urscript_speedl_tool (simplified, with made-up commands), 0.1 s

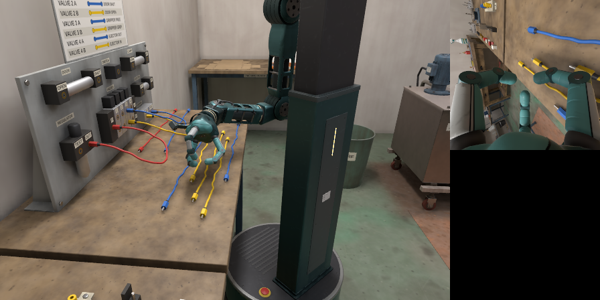R -83 403 790, -8 59 -80, 41 76 51, 32, tips 0 -24 136, 21 12 137, -21 12 136. Base. Camera 1290, -1 42 91, 100 2 0

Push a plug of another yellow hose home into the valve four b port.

speedl(in_tool([0.007, 0.014, 0.084, -0.38, 0.27, -0.46]), a=5)
rq_move(200)
set_thumb([0.000, 0.000, 0.000])
set_index([0.000, 0.000, 0.000])
set_middle([0.000, 0.000, 0.000])
set_base([0.000, 0.000, 0.00])
